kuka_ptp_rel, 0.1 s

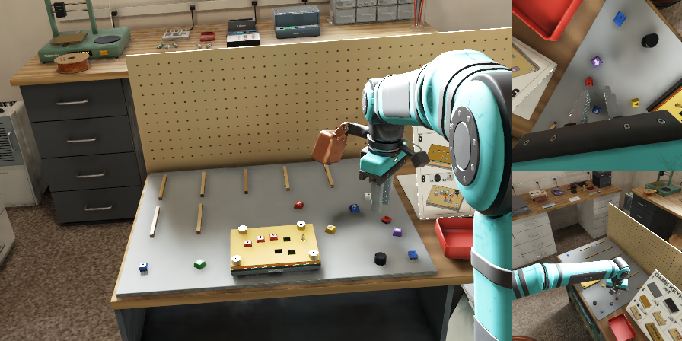R joints 25 15 98 1 67 -51, 720 -303 804, 0 1 -100, -43 90 1, 27. Base. Camera -30 287 1412, 81 -34 -49, -42 -91 -6

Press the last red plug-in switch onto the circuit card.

PTP_REL {A1 0.29, A2 0.23, A3 0.41, A4 0.13, A5 -0.67, A6 0.98}
